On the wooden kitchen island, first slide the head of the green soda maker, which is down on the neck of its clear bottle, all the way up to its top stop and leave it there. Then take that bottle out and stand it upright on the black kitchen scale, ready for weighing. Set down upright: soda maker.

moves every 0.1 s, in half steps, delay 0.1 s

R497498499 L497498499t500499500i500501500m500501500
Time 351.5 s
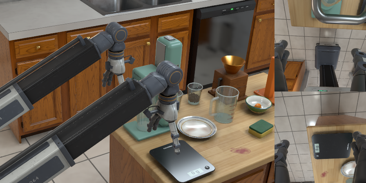C529 R531712551500600499448501586126t500425646i512574647m488574647e511661540 L487709625500600500552500414126t500575645i512426647m488426647e467658612

Lt500491500i500509500m500509500
L499496498502502499500t500488500i500512500m500512500
L499496498505504498500t500489500i500511500m500511500
L498496496508506499500t500492500i500511500m500511500
R499496498 L498496496510506498500t500494500i500511500m500511500
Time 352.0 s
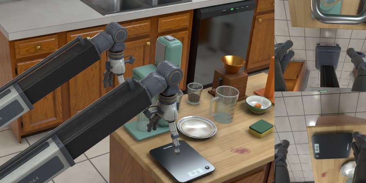C529 R530712551500600499448501586126t500425646i512574647m488574647e511661540 L487709625500600501551501414108t500563646i512438647m488438647e467658611

L498494496514510496500t500494500i500511500m500511500
L498494496517512494500t500494500i500511500m500511500
L499494494520514495500t500493500i500511500m500511500
L499494494522516495500t500492500i500511500m500511500
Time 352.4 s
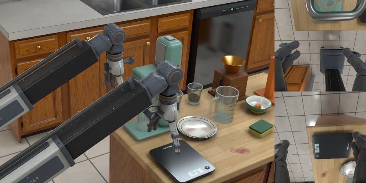C529 R531712551500600499448501585126t500425646i512574647m488574647e511661540 L487708624503599510545508411087t500556646i512451647m488451647e465658606

L500494496526518495500t500492500i500512500m500512500
L499492494530520493500t500491500i500512500m500512500
L499492494532522492500t500491500i500512500m500512500
L499492494531522490500t500491500i500505500m500505500
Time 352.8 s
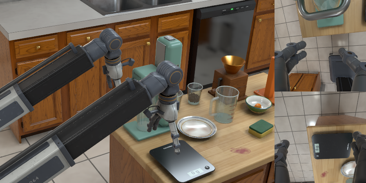C529 R531712551500600499448501585126t500425646i512574647m488574647e511661540 L487707624509596527534523409064t500546646i512465647m488465647e461660597

L499492494531522490500t500489500i500506500m500506500
L499492494532522492500t500488500
L499494494532524492500t500498499i500503499m500503499
L500494496532524492500t500490497i500509498m500509498
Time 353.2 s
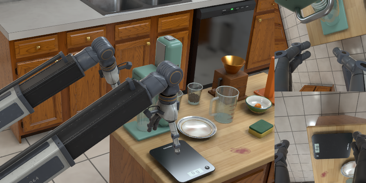C529 R531712551500600499448501585126t500425646i512574647m488574647e511661540 L488706623520587545522541411043t500533646i512473647m488473647e455664586

L500494496532522492500t500495500i500501500m500501500
L500494496532522492500t500491498i500505499m500505499
L500496496531522490500t500485496i500510497m500510497
L501496497531522490500t500501501i500497501m500497501
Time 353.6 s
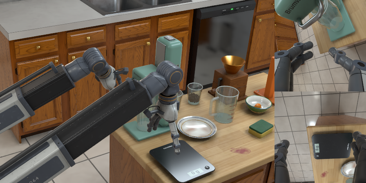C529 R531712551500600499448501585126t500425646i512574647m488574647e511661540 L489705623532574559510559420031t500525645i512478646m488478646e448670578

L501496497530522493500
L501494497532522492500
L502494499532522492500i500497500m500497500
L502496499531524490500
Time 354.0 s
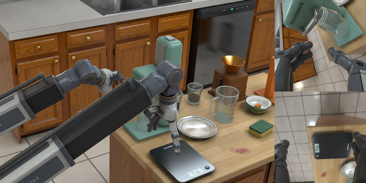C529 R531712551500600499448501585126t500425646i512574647m488574647e511661540 L490704623546558567502575434032t500525645i512476647m488476647e440678574

L502496499531524490500
L504494498532522492500
L504494500532522492500
L504494500532522492500
